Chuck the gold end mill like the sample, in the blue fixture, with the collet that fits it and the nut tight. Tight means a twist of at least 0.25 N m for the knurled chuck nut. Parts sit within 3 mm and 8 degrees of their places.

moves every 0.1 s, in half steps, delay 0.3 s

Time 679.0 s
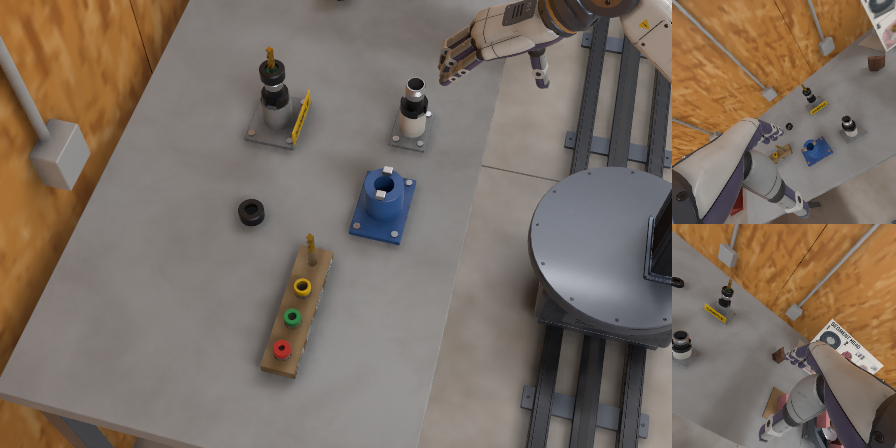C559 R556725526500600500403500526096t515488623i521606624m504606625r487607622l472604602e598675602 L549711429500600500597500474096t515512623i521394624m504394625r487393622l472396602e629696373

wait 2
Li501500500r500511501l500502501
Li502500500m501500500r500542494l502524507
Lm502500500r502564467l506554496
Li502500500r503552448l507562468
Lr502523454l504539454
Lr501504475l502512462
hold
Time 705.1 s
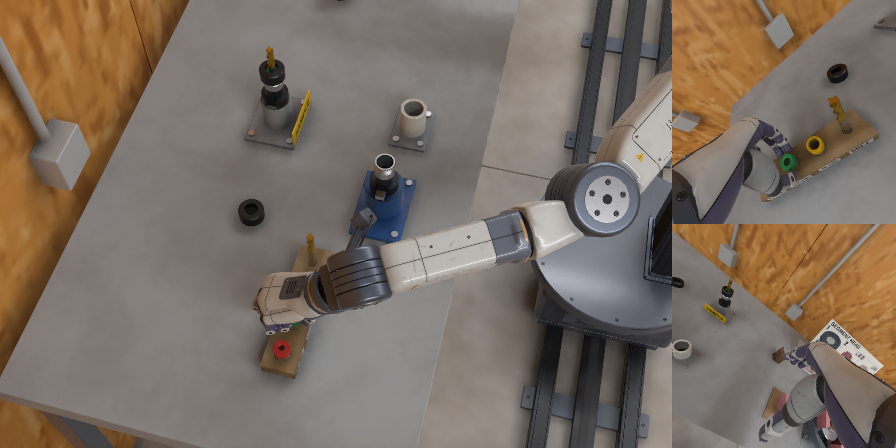C559 R556725526500600500403500526096t515488623i521606624m504606625r487607622l472604602e598675602 L480789381500600500596500474027t515473625i523432626m506431625r490460566l478461559e580738397

L500498500t501494498i500504498m500502499
L500496500t502485496i499507498m500504498r500500498l501500499
L500488500t502477493i498510497m500506496r500500497l501500497
L500480500t503476492i498512496m500509496
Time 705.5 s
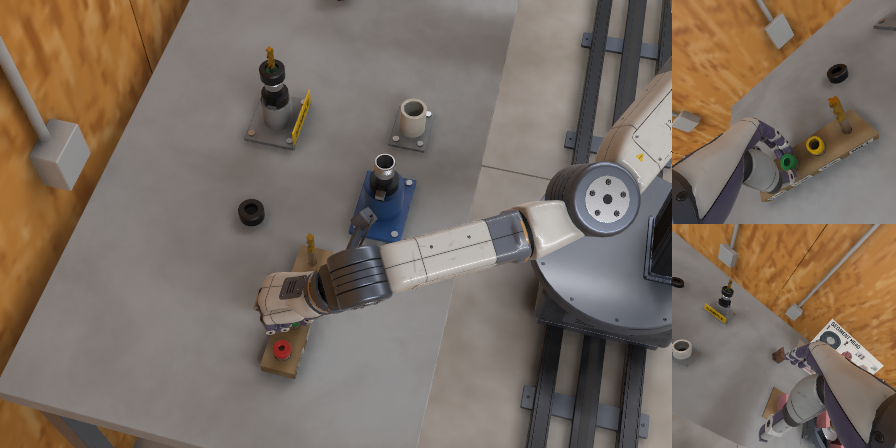C559 R556725526500600500403500526096t515488623i521606624m504606625r487607622l472604602e598675602 L480788381500600500596500474021t514471625i524436627m506435626r490460566l478461559e580738397

L500466500t502478493i498513496r500500497
L504456502t502482494i498512496m500508497r500500497l501499498e506482485
L512442518t503480493i498512496m499509497l501499498e523480471
L524434536t503479493i498513496r500500497l500500498e541480459
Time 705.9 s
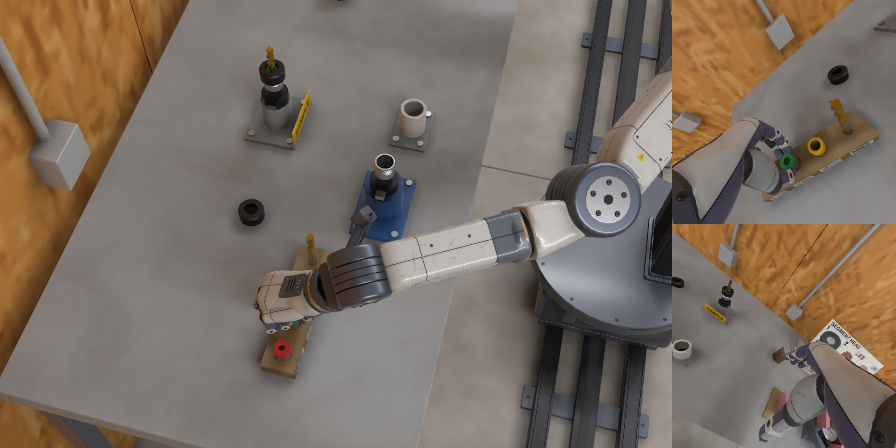C559 R556725526500600500403500526096t515488623i521606624m504606625r487607622l472604602e598675602 L480787381500600500596500474018t514469624i524436626m506436625r490460563l479461557e580737397

L539432557l500500498e555480451
L550436573r500499497l500500498e558474450
L554442583e560468454
L557446587503500499500r500499498l500499498
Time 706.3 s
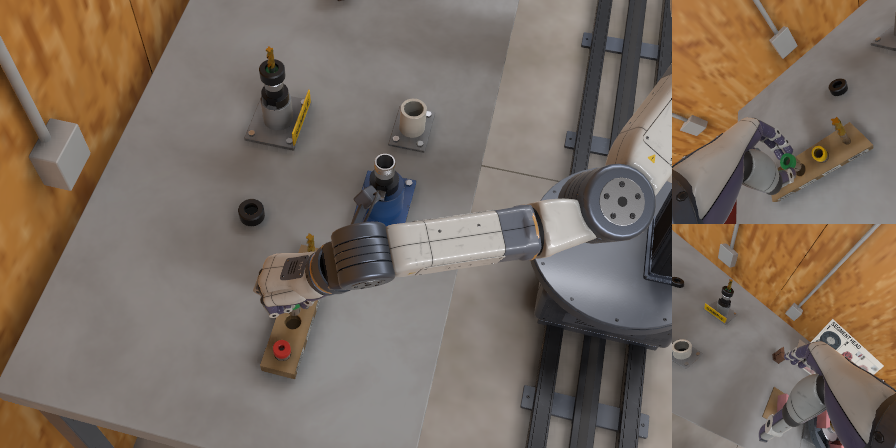C559 R556725526500600500403500526096t515488623i521606624m504606625r487607622l472604602e598675602 L482777384500600500597500474018t514469624i524436626m506436625r490460560l479460555e584734392

L556450588
L558452589
L558454589m500509496r499499499l500499499
L559458587
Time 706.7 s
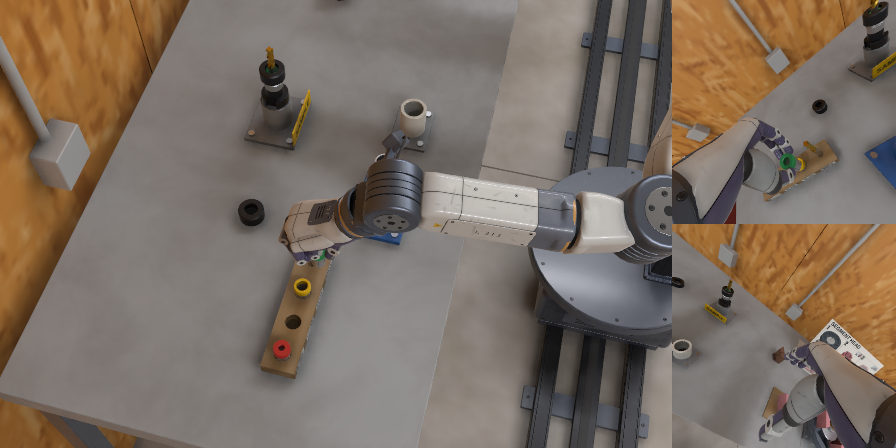C559 R556725526500600500403500526096t515488623i521606624m504606625r487607622l472604602e598675602 L492765399499600499597500474018t514469625i525437626m506436625r490459558l479460552e595728383

L558462589
L557470587r500498499
L550480577
L542492565
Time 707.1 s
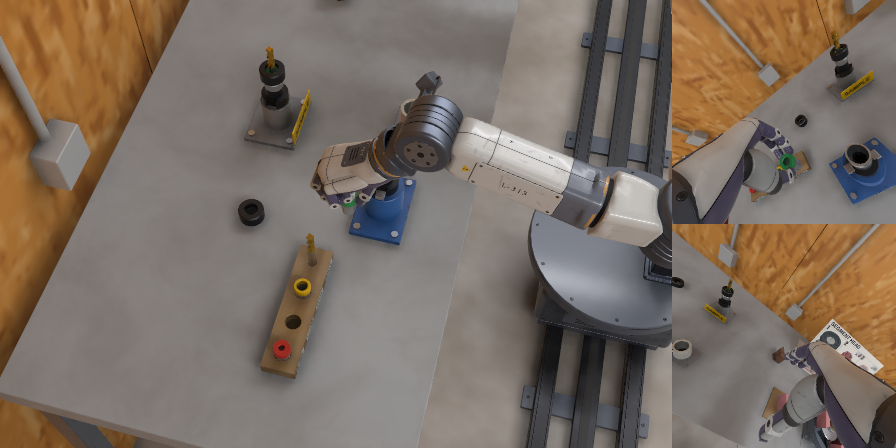C559 R556725526500600500403500526096t515488623i521606624m504606625r487607622l472604602e598675602 L503757415500600500597500474017t514469625i525437626m506436625r490458556l478458551e602721378

L529504545
L519514527
L508512512
hold
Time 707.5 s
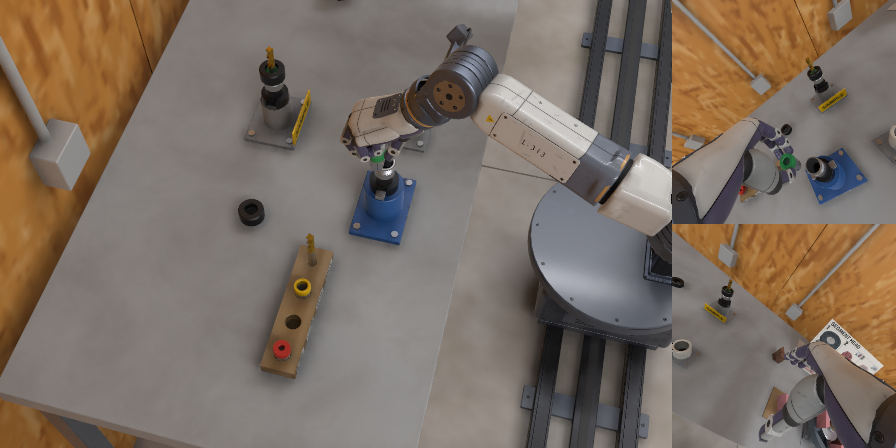C559 R556725526500600500403500526096t515488623i521606624m504606625r487607622l472604602e598675602 L513752430499600500597501474017t514469625i525437626m506436625r490457556l478458551e604718377

hold
hold
hold
hold
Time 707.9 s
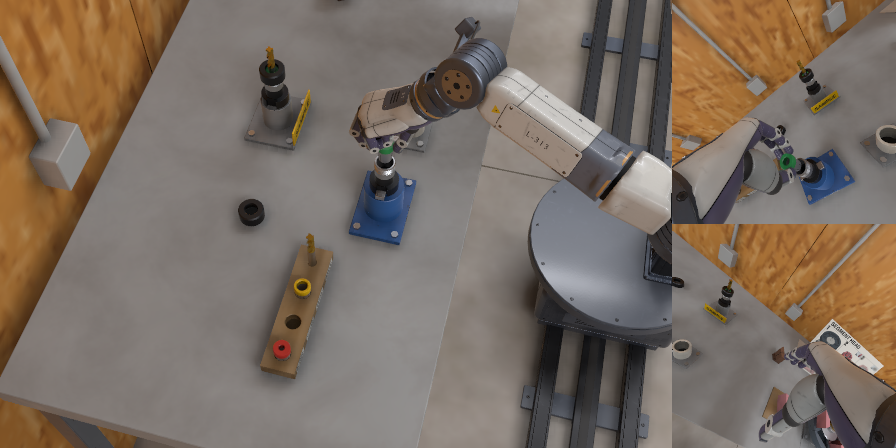C559 R556725526500600500403500526096t515488623i521606624m504606625r487607622l472604602e598675602 L515754434500600500597500474017t514469625i525437626m506436625r490457556l478458551e604718377

L498500499t504479493i497512496
hold
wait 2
L500506500
L500514500
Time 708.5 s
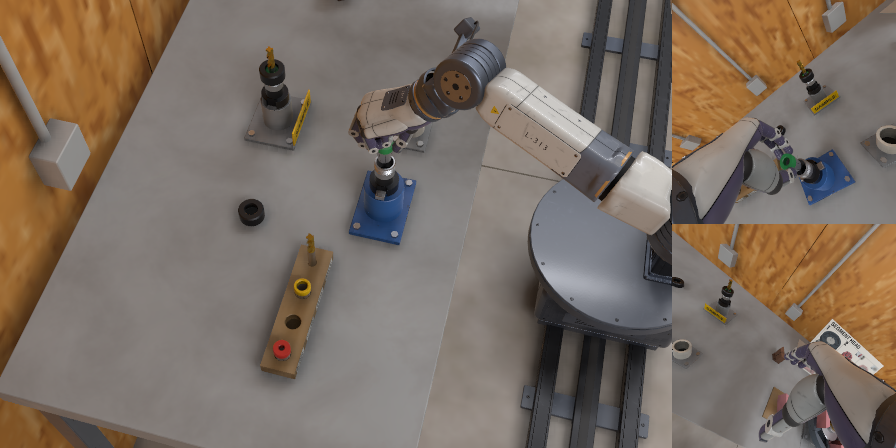C559 R556725526500600500403500526096t515488623i521606624m504606625r487607622l472604602e598675602 L515754434500600500597500474018t515469625i524437626m506436625r490457556l478458551e604719377

L502526501
L502532501
L503534499
L501526498t502484495i498510497m500507498
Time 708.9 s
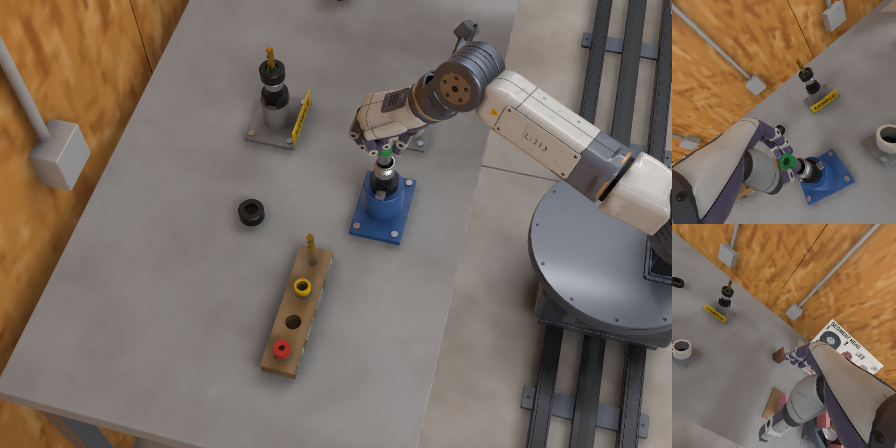C559 R556725526500600500403500526096t515488623i521606624m504606625r487607622l472604602e598675602 L515756434500600500597500474018t515469625i524437626m506436625r490457556l478458551e604719377

L500518500t501494498i499503499m500502499
Lt500501500i500499500m500499500
L499504502t500503500i500497500m500497500
L500500500t500505500i500495500m500495500
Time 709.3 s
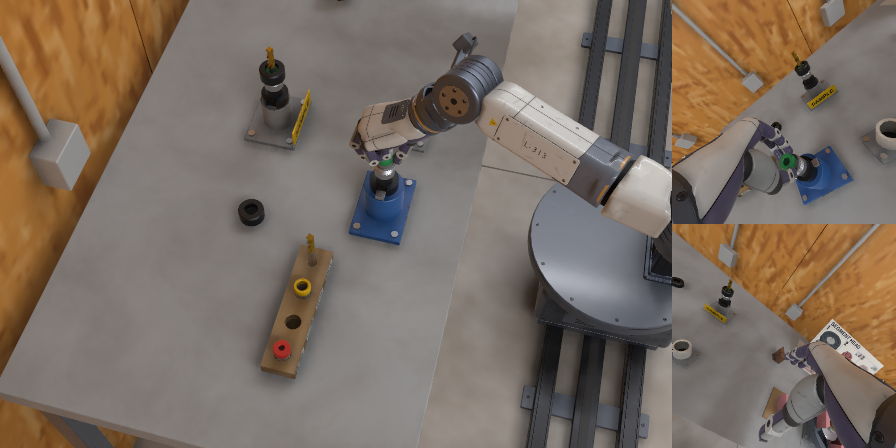C559 R556725526500600500403500526096t515488623i521606624m504606625r487607622l472604602e598675602 L515762434500600500597500474018t515469625i524437626m506436625r490457556l478458551e605718377

L500490500t500510500i500490500m500489500r500502504l500502504
L499478497i500493499m500493500l500501503
L488466488t500505499m500497500r500502507l501502506
L474462474t500501500l500500503
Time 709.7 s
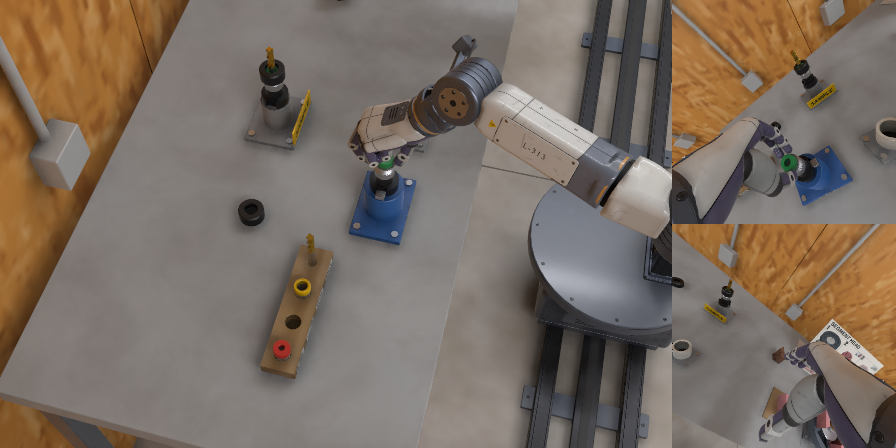C559 R556725526500600500403500526096t515488623i521606624m504606625r487607622l472604602e598675602 L515763434500600500597500474027t515474625i524432626m506432625r490457556l478458551e605719377

L452468454r500500502l500500503
L434480436t500497500i500503500m501503500r500501504l501501503
L423496425t500494499i500501500m500502500r500501503
L421508424t500495500i500503501m500504501l501501502
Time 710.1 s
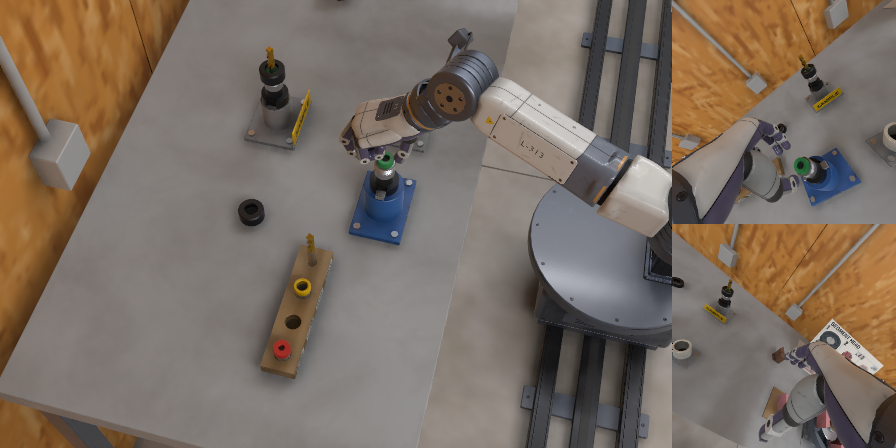C559 R556725526500600500403500526096t515488623i521606624m504606625r487607622l472604602e598675602 L512756431500600500597500474039t515480624i524427625m506427625r490459563l478460556e604719377

L426522428t500499500i500499500m500499500r500500501
L431532432t500495499i500502500m500503499r500500499
L443540444t500498500i500504500m500503500r500500501
L457542458t500495499i500503500m500504499r500499500
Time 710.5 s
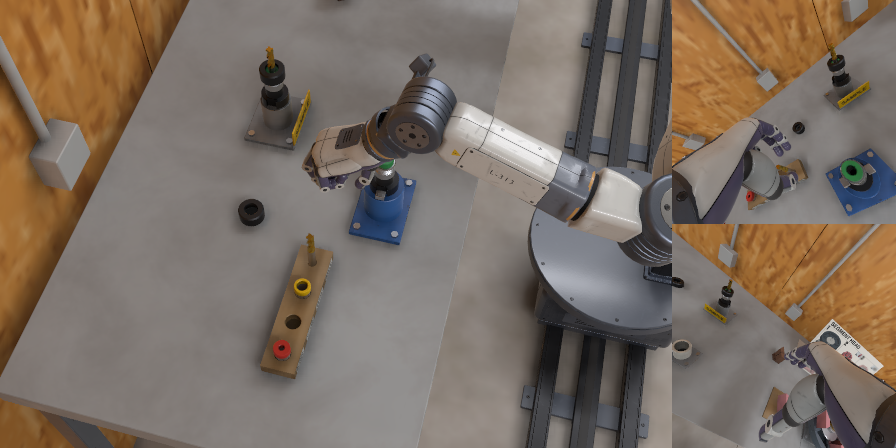C559 R556725526500600500403500526096t515488623i521606624m504606625r487607622l472604602e598675602 L498756417500600501597500474031t515475624i524429625m506430626r490460566l479461559e597726382

L474540474t501489498i499506499m500506499r500499498l500500498
L488532486t500498500i500501500m500501500r499500500l500499500
L496520494t500494498i499504499m500503499r500500499l500500499
Lt499507502i500499501m500497501r500500502l500500501
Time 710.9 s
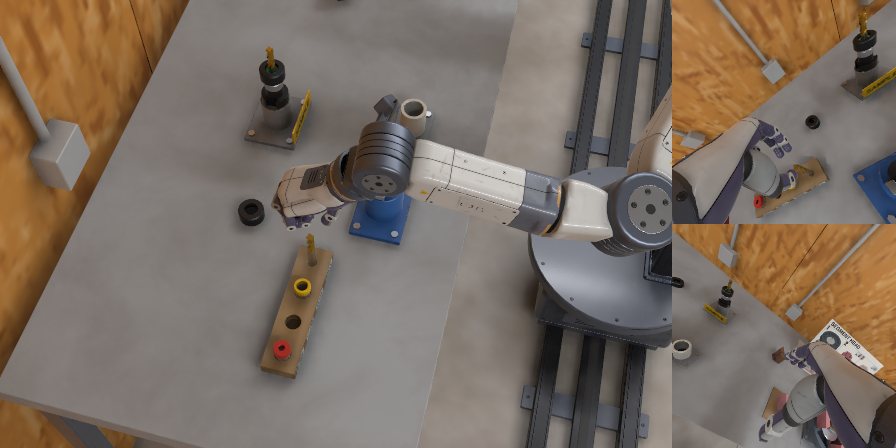C559 R556725526500600500403500526096t515488623i521606624m504606625r487607622l472604602e598675602 L487763407500600501596500474024t515472624i524432625m506433625r490460566l479461559e590732387

hold
Lr500500501
hold
L500506500
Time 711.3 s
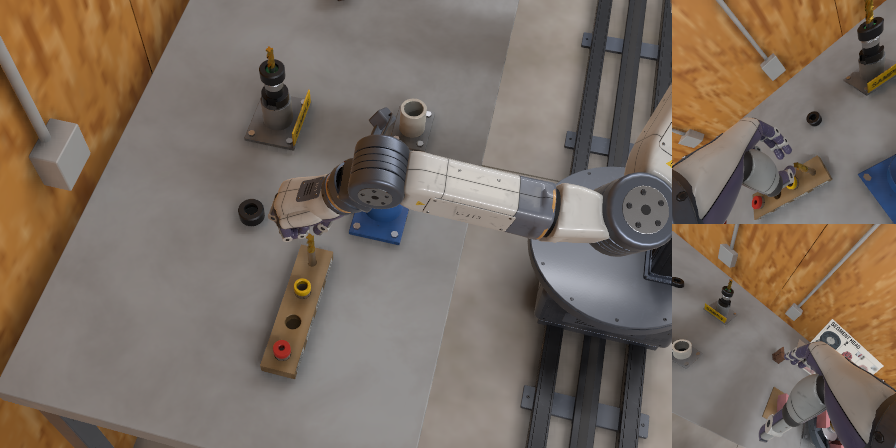C559 R556725526500600500403500526096t515488623i521606624m504606625r487607622l472604602e598675602 L486766406500600500597500474020t515469623i523434625m506435624r490459565l479461559e589733388

L502520501e503500497
L502538501e506502496
L502554501
L500558500
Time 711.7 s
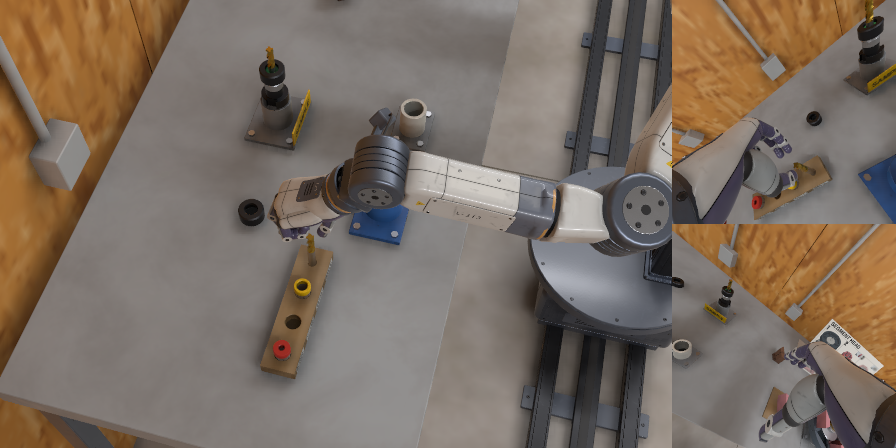C559 R556725526500600500403500526096t515488623i521606624m504606625r487607622l472604602e598675602 L486767406500600500597500474025t515473625i523433626m506433625r490459566l478461559e589733388

L500552500
L500536500
L500518500
hold
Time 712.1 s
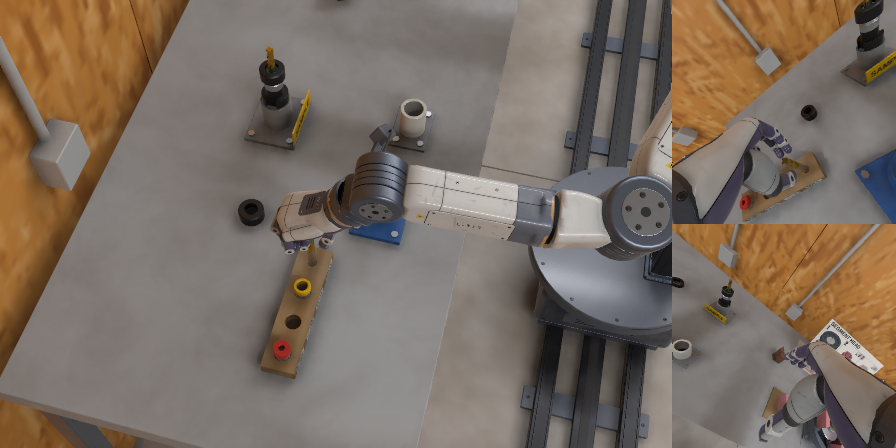C559 R556725526500600500403500526096t515488623i521606624m504606625r487607622l472604602e598675602 L487777406500600500597500474025t515473625i523433626m506433625r490460566l478461559e590735388

hold
Lt500493500i500506500m500505500
L500500500
Lt500493500i500506500m500505500
Lt500494500i500506500m500505500
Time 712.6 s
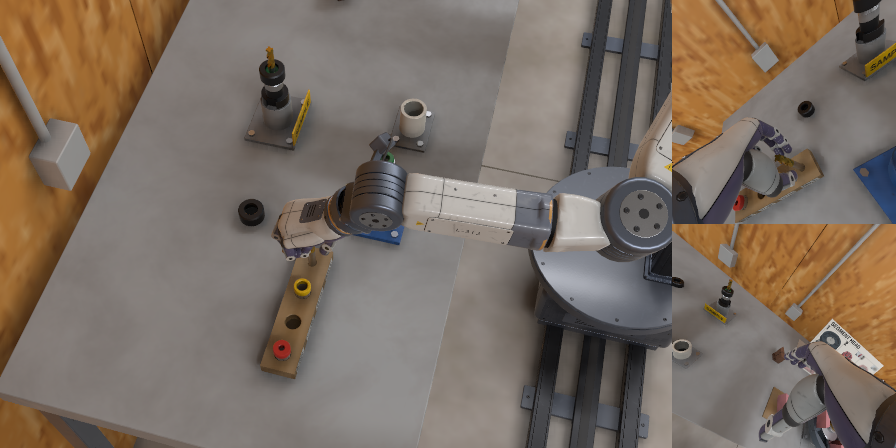C559 R556725526500600500403500526096t515488623i521606624m504606625r487607622l472604602e598675602 L487780406500600500597500474025t515473625i523433626m506433625r490460566l478461559e591736388

Lt500494500i500506500m500505500
Lt500494500i500506500m500505500
Lt500498499i500505499m500505500
Lt501497499i500503499m500501500
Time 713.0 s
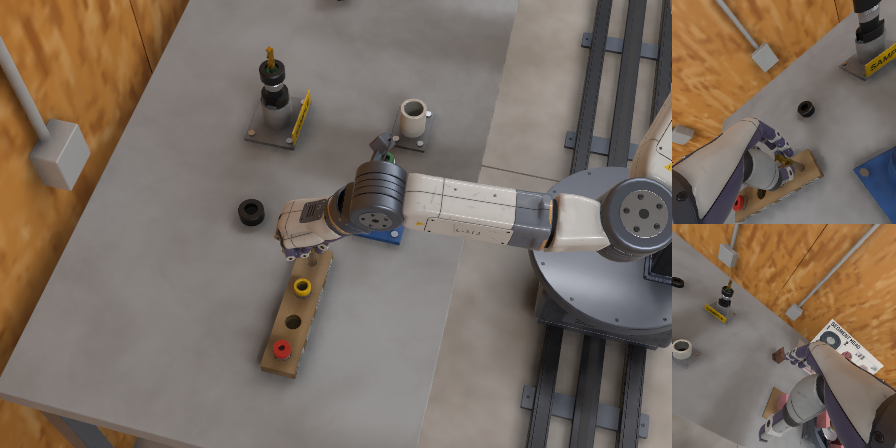C559 R556725526500600500403500526096t515488623i521606624m504606625r487607622l472604602e598675602 L487780406500600500597500474009t515465625i523441626m506439625r490460566l478461559e591736388

Lt501492497i499504498m500502498r500500499
Lt502487496i499504499m500503498r500500497l501500497
Lt502486495i499505498m500505497
Li499506498r500500497
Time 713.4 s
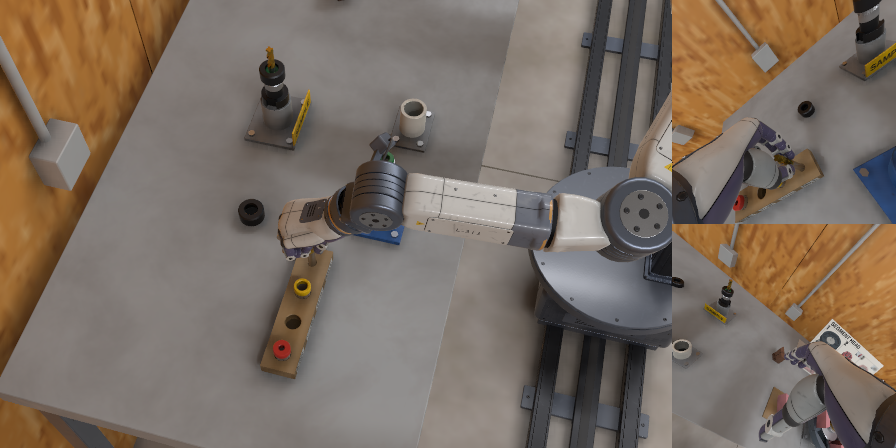C559 R556725526500600500403500526096t515488623i521606624m504606625r487607622l472604602e598675602 L487780406500600500597500474005t515464625i524445626m506443626r490460566l478461559e591736388

Lr500500497l501500498
L500498500t501489497l501499498
L500496500r500500497l500500498
L500492500r500500497l500500498
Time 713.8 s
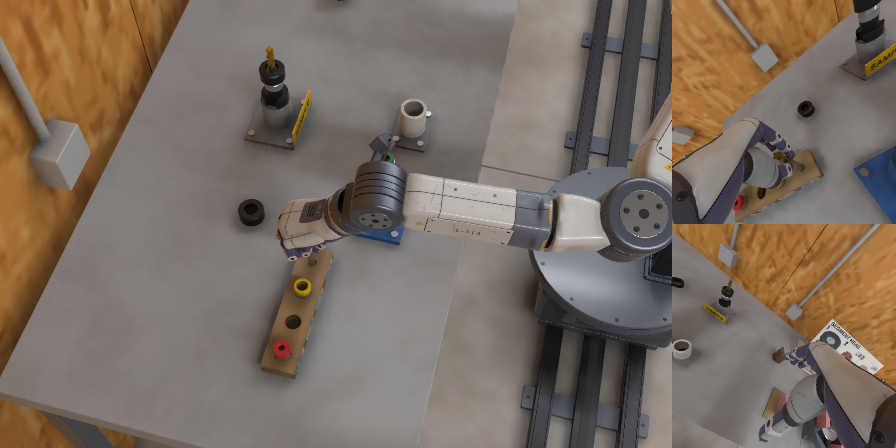C559 R556725526500600500403500526096t515488623i521606624m504606625r487607622l472604602e598675602 L487780406500600500597500474002t515461624i524445626m506442625r490460563l479461556e591736388

L500490500
L500488500t501489496r500499497l500499498
L500486500
L500482500
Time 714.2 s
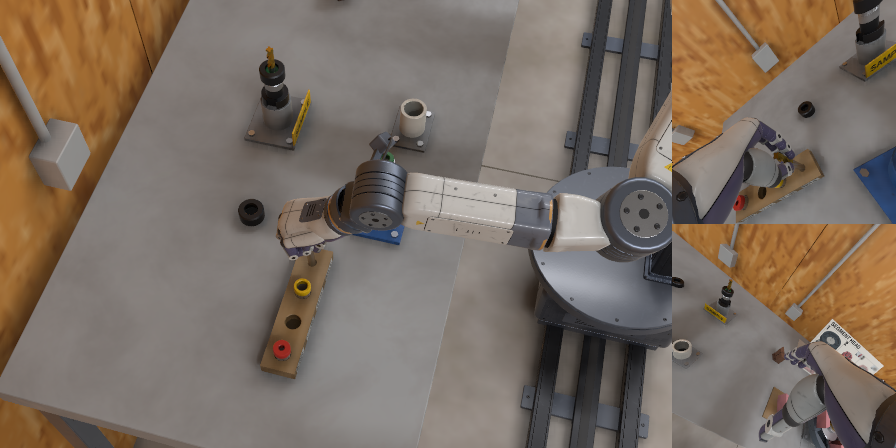C559 R556725526500600500403500526096t515488623i521606624m504606625r487607622l472604602e598675602 L487779406500600500597500474002t515461625i524445626m506442625r490460559l479461554e591736388

L500474500r499499499l500499499
L500462500
L506446507
L518430518t502489496r500499499l500499499
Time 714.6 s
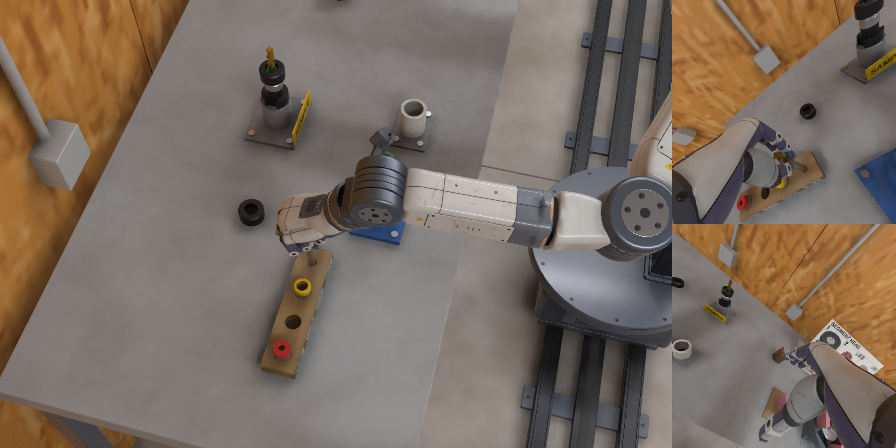C559 R556725526500600500403500526096t515488623i521606624m504606625r487607622l472604602e598675602 L487777406500600500597500474002t515461624i524445626m506442625r490459557l479460552e590736388

L536420534
L549416549
L558420559
L562424565
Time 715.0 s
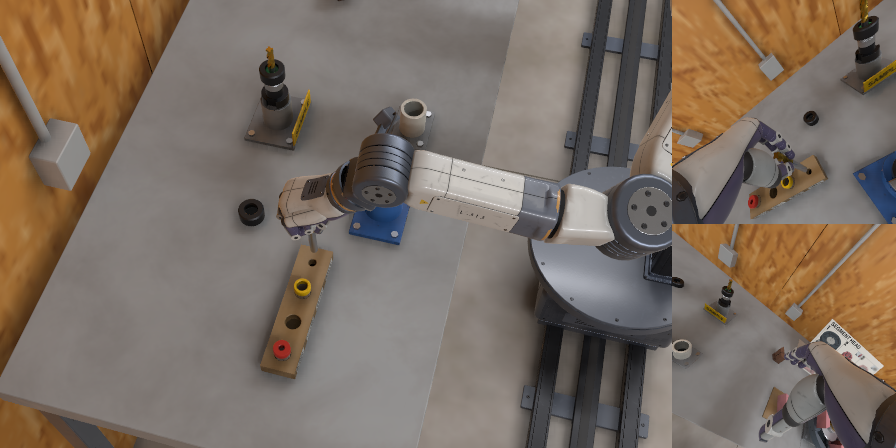C559 R556725526500600500403500526096t515488623i521606624m504606625r487607622l472604602e598675602 L489766408500600500597500474002t515460624i524445626m506442625r490458556l478458551e591733387

L566432566
L567438567
L564450566
L558462559
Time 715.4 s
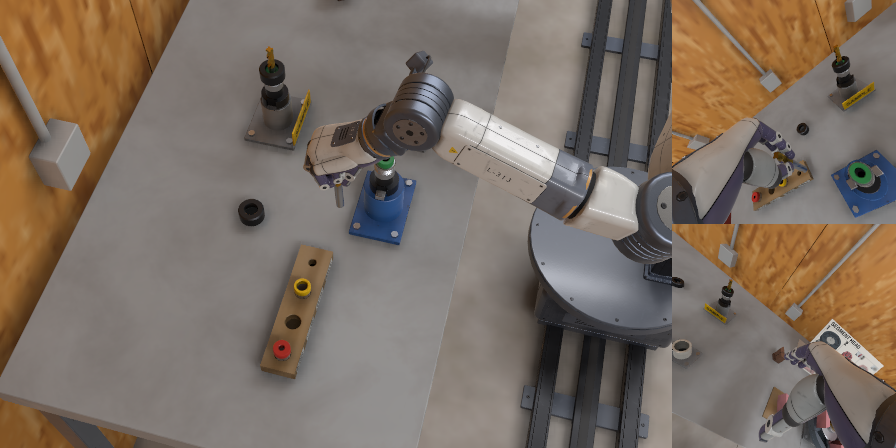C559 R556725526500600500403500526096t515488623i521606624m504606625r487607622l472604602e598675602 L500751419499600500597501474002t515460624i524445626m506442625r490458556l478458551e595726382

L545482547
L530502532i498507497r500499500
L516514518
hold
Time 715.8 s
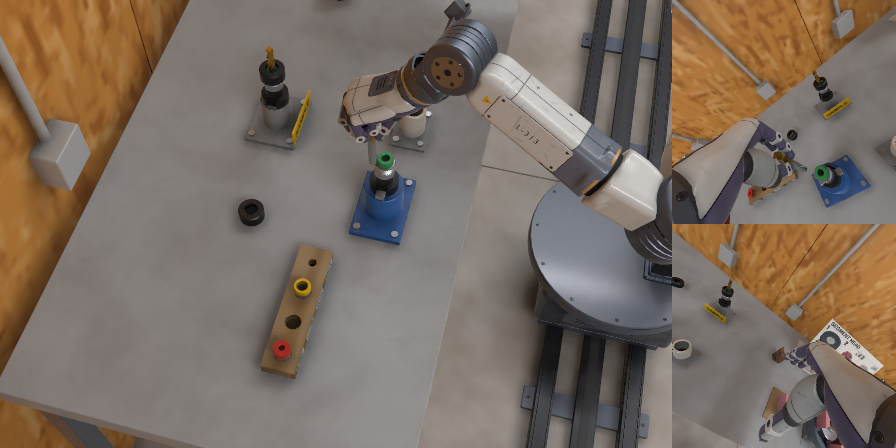C559 R556725526500600500403500526096t515488623i521606624m504606625r487607622l472604602e598675602 L512742431499600500597501474002t515460624i524445626m506442625r490458556l478458551e599722380

hold
hold
hold
L503504499501500503500
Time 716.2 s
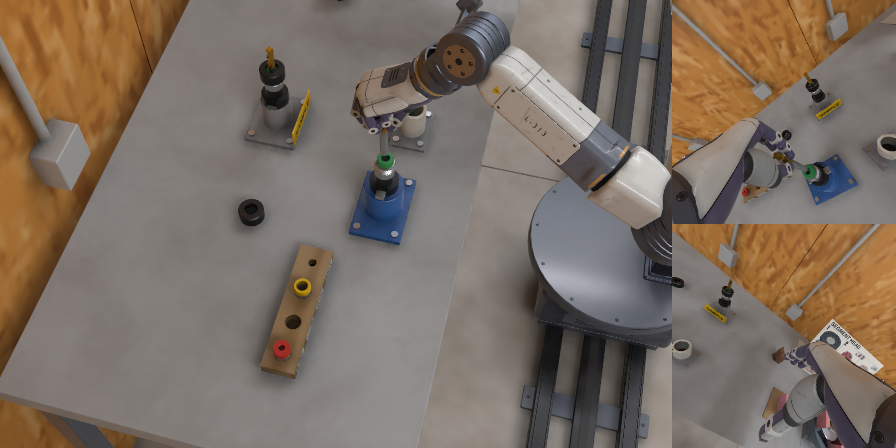C559 R556725526500600500403500526096t515488623i521606624m504606625r487607622l472604602e598675602 L515743434500600500597500474002t515461624i524445625m506442625r490457556l478458551e600720379

L506508496501500507500
L508510497
L505510498
L502512501
L497514501
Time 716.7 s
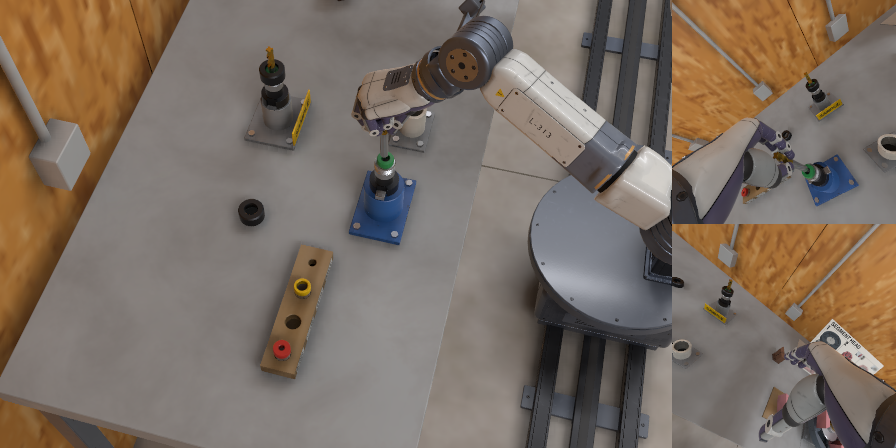C559 R556725526500600500403500526096t515488623i521606624m504606625r487607622l472604602e598675602 L515744434497600501597503474002t515461624i524445625m506442625r490457556l478458551e602719378

L499514502
L500512500
L503508499
hold
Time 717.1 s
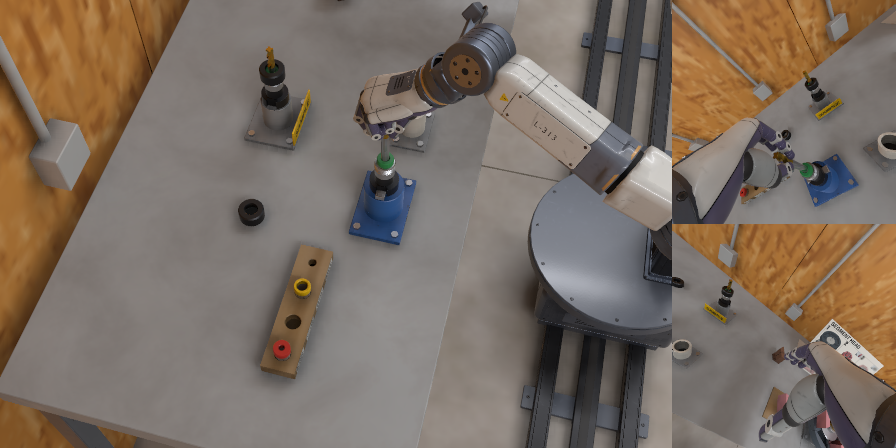C559 R556725526500600500403500526096t515488623i521606624m504606625r487607622l472604602e598675602 L515747434497600501596503474002t515461624i524445625m506442625r490457556l478458551e604717377

L500502500
hold
hold
L500506500
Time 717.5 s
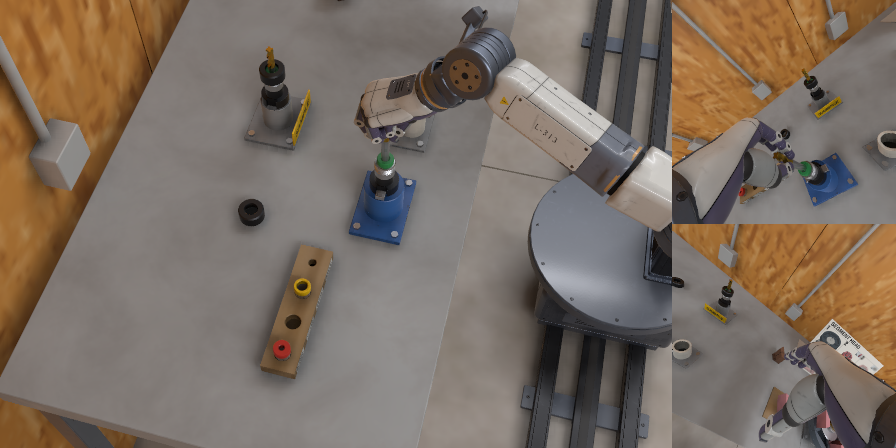C559 R556725526500600500403500526096t515488623i521606624m504606625r487607622l472604602e598675602 L516748434497600501596503474002t515461624i524445625m506442625r490457556l478458551e605716377

L500514500
L500528500
L500536500
L500536500
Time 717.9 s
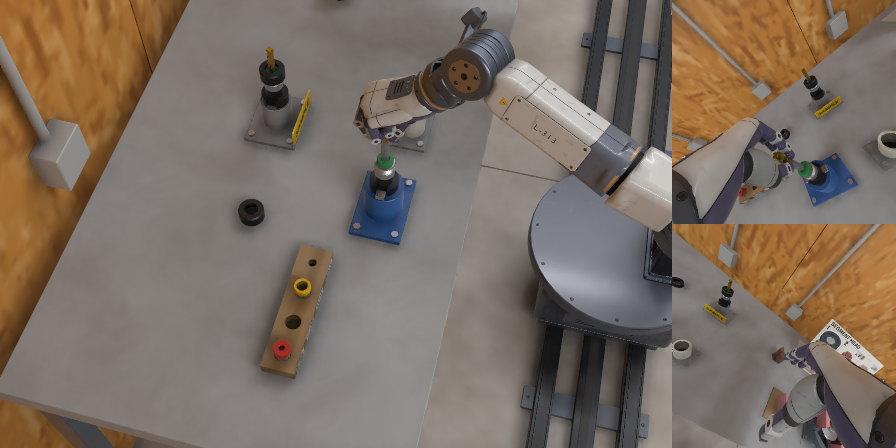C559 R556725526500600500403500526096t515488623i521606624m504606625r487607622l472604602e598675602 L515749434497600501596503474002t515461624i524445625m506442625r490457556l478458551e605716377

L500530500t502492497i499505498
L500518500t501497499i500502499m500502499
L500510500t500501500i500499500m500499500
L500504500t500503500i500497500m500496500
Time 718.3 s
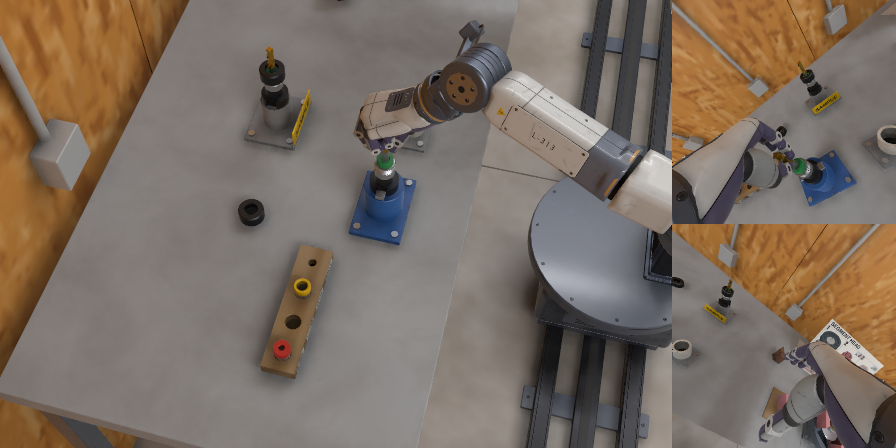C559 R556725526500600500403500526096t515488623i521606624m504606625r487607622l472604602e598675602 L515755434497600501596503474002t515461624i524445625m506442625r490457556l478458551e606716376

L500500500t500505500i500495500m500495500
L500490500t500515500i500485500m500485500r500502503l500502503
L500478500500498500500i499487500m500489500r500501503l500501503
L496458500500486500500t500509500i499491500m500494500r500502507l501502506
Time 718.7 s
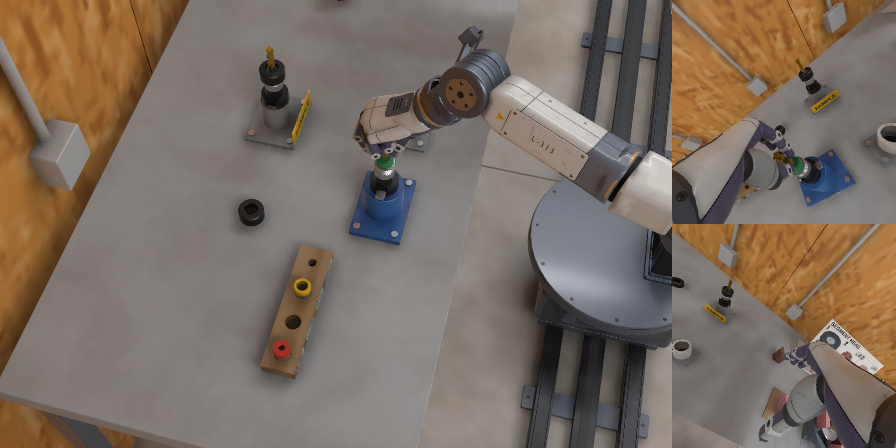C559 R556725526500600500403500526096t515488623i521606624m504606625r487607622l472604602e598675602 L515757434497600501596503474007t515463624i524443625m506440625r490457556l478458551e606716376

L487446499500474500500i499498500m500501500r500501504l501500504
L466446499500464500500l500501502
L447458497501460498500t500501500i500499500m500500501r500500502l500500502
L431484499501460498500m500499500e417560554
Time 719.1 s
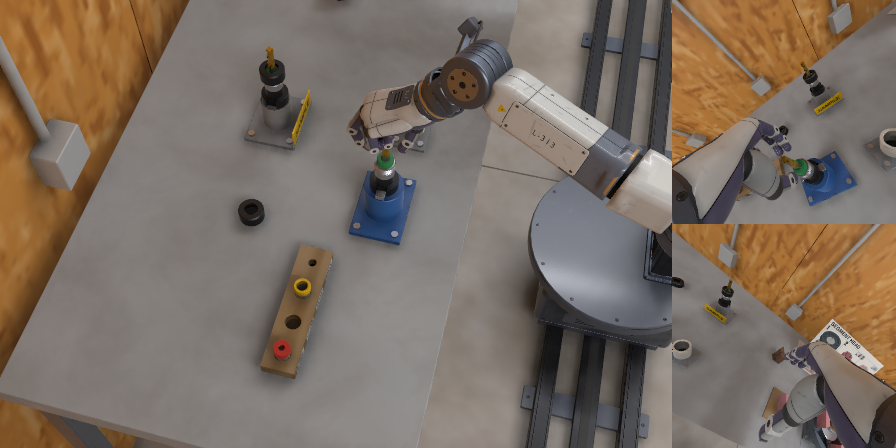C559 R556725526500600500403500526096t515488623i521606624m504606625r487607622l472604602e598675602 L515752434497600501598504479032t515476624i524430625m506429625r490459561l478460555e605716376

L425504499499458497500t500503500i500498500m500497500r500500502e420544558
L425522497498458499500t500502500m500498500r500500502l500500501e429536557
L428530496498458499500t500503500i500497500m500497500
L430540497498460499500
